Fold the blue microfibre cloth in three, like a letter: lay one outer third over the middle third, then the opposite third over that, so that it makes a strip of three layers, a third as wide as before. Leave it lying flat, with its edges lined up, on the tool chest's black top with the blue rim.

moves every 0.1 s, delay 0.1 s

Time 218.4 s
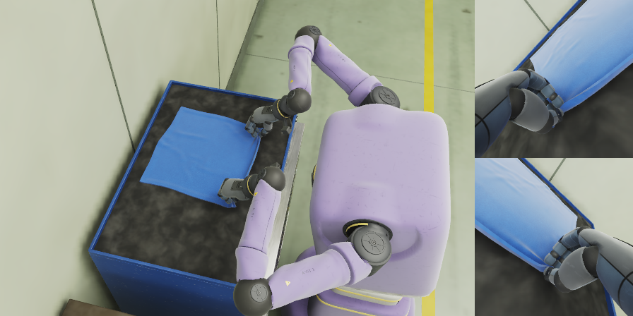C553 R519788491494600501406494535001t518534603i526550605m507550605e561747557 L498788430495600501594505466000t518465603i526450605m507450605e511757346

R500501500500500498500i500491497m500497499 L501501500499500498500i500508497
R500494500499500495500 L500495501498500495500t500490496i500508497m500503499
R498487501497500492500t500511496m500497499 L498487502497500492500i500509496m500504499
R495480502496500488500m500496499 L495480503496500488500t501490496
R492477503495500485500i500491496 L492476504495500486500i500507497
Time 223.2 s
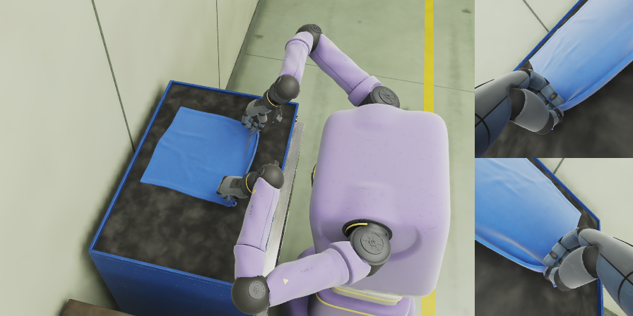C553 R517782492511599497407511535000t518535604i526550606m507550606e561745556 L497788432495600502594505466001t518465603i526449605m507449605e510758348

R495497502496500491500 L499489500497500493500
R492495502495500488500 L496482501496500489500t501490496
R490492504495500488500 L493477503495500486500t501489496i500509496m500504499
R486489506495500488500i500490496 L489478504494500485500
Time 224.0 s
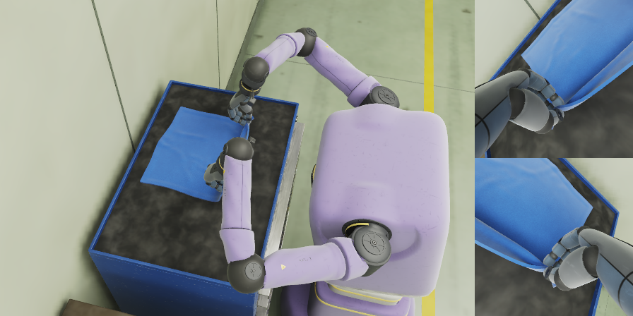C553 R507775496542589484416545530000t518534605i526549606m507549606e555745550 L489775434532594489589466468000t518466604i526451605m507450605e507750362

R476499509496500489500e487497481 L474495508494500485500i500509496e497489533
R478505509497500491500i500490496e486504483 L474501509495500486500e497493537
R479509508498500493500 L474507509495500486500t501487495i500510496m500505499e498497540
R481510507498500495500 L475510508496500489500e499502539
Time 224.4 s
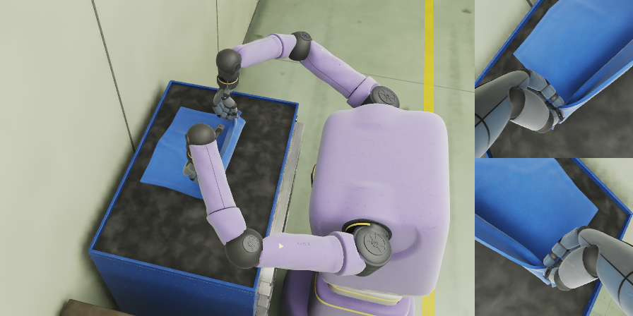C553 R498775499555581480424559528000t518534605i526549605m507549605e551745545 L479774438550585481580447471000t518466604i526451605m507451605e506746372

R483511506498500496500m500495498 L476513506497500493500e500505537
R486512505499500497500 L480515504498500496500t501486494
R490511503 L487513503500500498500i500510495m500505498
R495508502t501515494 L494509501
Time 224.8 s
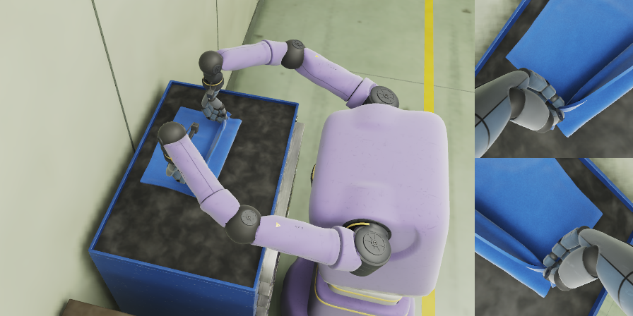C553 R490780502561576478428565526000t518533605i526548606m507548606e546748539 L469780441561576477572435474000t518466605i526452606m507452606e506747387

hold
L501500499
hold
hold
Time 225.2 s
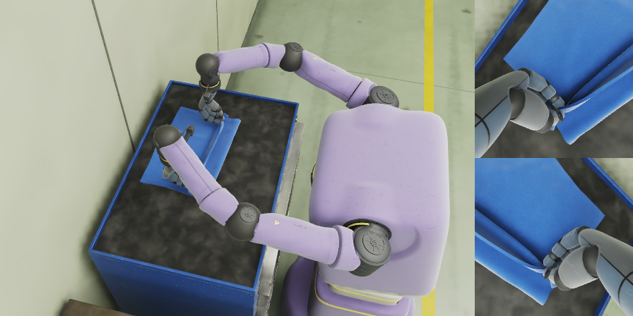C553 R488782502561576478428565526000t518533605i526548606m507548606e546749538 L467783441561576478571435474000t518466605i526452606m507452606e506749389

hold
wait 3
R505496498t501514495 L506496498t501486495i500509496
R507492498t500508497i500496498m500499500 L508493497t500493497i500505497m500501499
R503492499501500502500t499497500i500504500m500505501 L504493499500500503500t499503500i500496500m500495500
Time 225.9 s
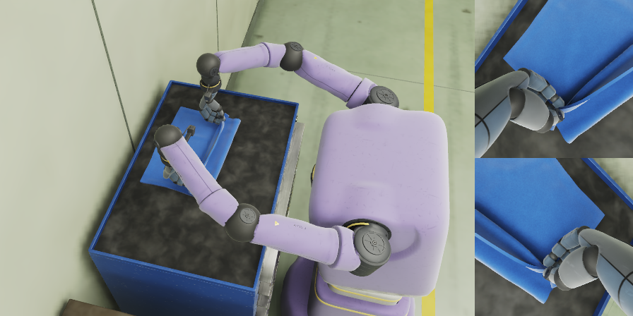C553 R489781502561576478428565526000t518533605i526548606m507548606e546748539 L468781441561576478572435474000t518466605i526451606m507451606e506748387

R496495501502500506500t499492501i500507501m500507501 L497494502502500506500t499508501i500493501m500493501
R489493503504500511500t499485501i500513501m500513501 L489492504504500511500t499515501i500488501m500488501
R486488505506500515500t499491500i500507500m500506500 L485488504505500515500t499510501i500493501m500494501
R488480505506500517500t500491500i500508500m500508500 L487479504506500517500t500510500i500492500m500492500
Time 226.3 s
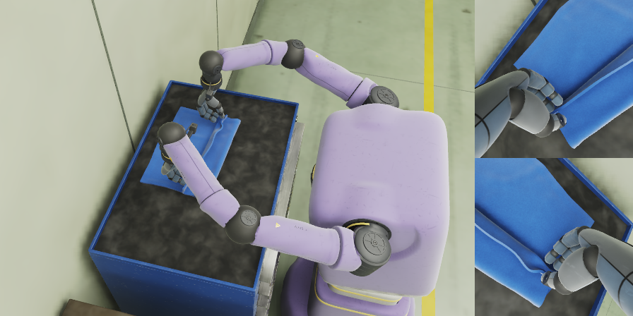C553 R486779503551584481421555529020t517523606i526558607m507558607e547747539 L464779442551584481579445471019t517476606i526442607m507442607e506747386

R491475505506500517500t500496500i500503500m500503500 L490473504507500517500t500504500i500496500m500496500
R488475506505500514500t500491500i500509500m500509500 L489476505505500514500t500509500i500491500m500491500
R481480507504500511500 L483482506504500511500
R472486509504500511500 L474488509504500511500
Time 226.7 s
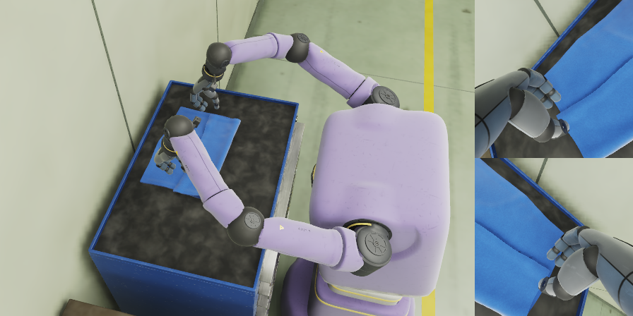C553 R479770506531594489411533532035t517515606i526566607m507566607e550742540 L458770445531594488589467468035t516485606i526434607m507434607e507743382

R467490510504500513500e493495485 L468492510505500513500
R466500511505500514500 L466502511505500514500
R467510512505500513500 L467512511504500513500
R473521510503500510500 L473521509503500510500
